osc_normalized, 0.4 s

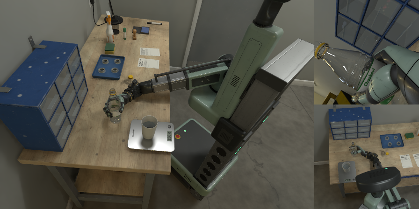R 248 632 98, -82 55 16, 56 83 3, 36, tips 22 23 127, 26 79 126, 3 67 122, -14 67 120. Camera -266 932 791, 45 -51 -73, -68 -73 10

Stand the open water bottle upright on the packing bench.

[0.000, 0.000, 0.000, 0.000, 0.000, 0.000, -0.88, -0.055, -0.428, 0.016, 0.020, 0.218, -0.010, -0.014, 0.206, 0.057, -0.013, 0.202, 0.033]
